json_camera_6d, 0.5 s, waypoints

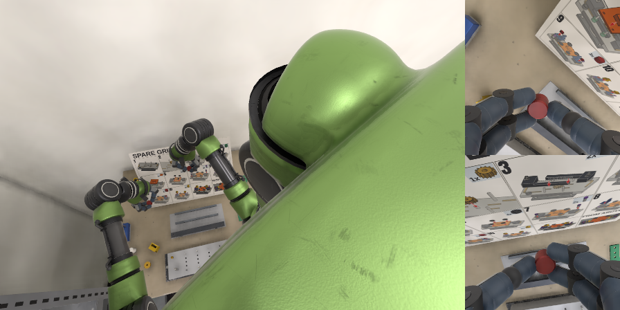R -177 51 814, 0 51 86, 99 -10 7, 8, tips 0 -13 145, 12 13 146, -12 11 146. L -332 188 815, 0 52 86, 65 -65 39, 8, tips 0 12 145, 12 -15 146, -12 -12 146. Base. Head -55 59. Camera 974, 0 -51 -86
{"right": {"position": [-0.177, 0.051, 0.814], "rotation": [-0.119, -0.852, 0.511, 0.993, -0.099, 0.065], "gripper": 0.008, "thumb": [0.000, -0.013, 0.145], "index": [0.012, 0.013, 0.146], "middle": [-0.012, 0.011, 0.146]}, "left": {"position": [-0.332, 0.188, 0.815], "rotation": [-0.758, -0.558, 0.337, 0.652, -0.648, 0.393], "gripper": 0.008, "thumb": [0.000, 0.012, 0.145], "index": [0.012, -0.015, 0.146], "middle": [-0.012, -0.012, 0.146]}, "base": [0.000, 0.000, 0.000], "head": [-0.955, 1.029]}

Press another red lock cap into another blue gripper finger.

{"right": {"position": [-0.177, 0.052, 0.813], "rotation": [-0.119, -0.852, 0.511, 0.993, -0.099, 0.065], "gripper": 0.000, "thumb": [0.000, -0.001, 0.140], "index": [0.012, 0.002, 0.142], "middle": [-0.012, 0.001, 0.142]}, "left": {"position": [-0.332, 0.188, 0.815], "rotation": [-0.763, -0.553, 0.334, 0.646, -0.653, 0.395], "gripper": 0.000, "thumb": [0.000, 0.001, 0.140], "index": [0.012, -0.006, 0.143], "middle": [-0.012, -0.002, 0.142]}, "base": [-0.021, -0.019, -0.082], "head": [-0.949, 1.030]}
